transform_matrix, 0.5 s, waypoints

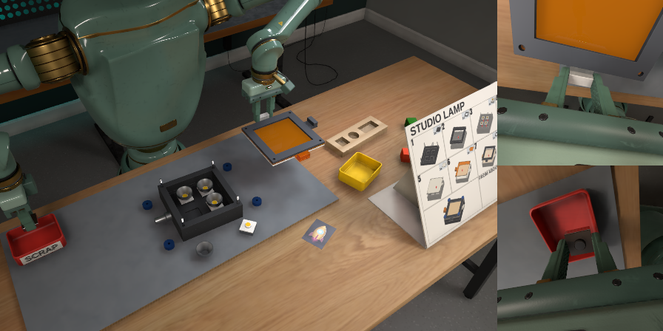R 311 -459 82, 0 0 -100, -98 19 0, 33. L 392 177 113, 0 0 -100, -17 -99 0, 31. Base. Camera 1107 -466 828, -56 46 -69, 64 77 -1
right matrix: -0.194 -0.981 -0.001 0.311 -0.981 0.194 0.001 -0.459 -0.001 0.001 -1.000 0.082; gripper: 0.033
left matrix: 0.985 -0.170 0.002 0.392 -0.170 -0.985 -0.004 0.177 0.003 0.003 -1.000 0.113; gripper: 0.031
base: 0.000 0.000 0.000

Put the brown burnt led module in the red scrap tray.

right matrix: -0.195 -0.981 -0.003 0.319 -0.981 0.195 -0.003 -0.462 0.003 0.002 -1.000 0.080; gripper: 0.000
left matrix: 0.985 -0.170 0.012 0.393 -0.170 -0.985 -0.005 0.177 0.013 0.003 -1.000 0.114; gripper: 0.021
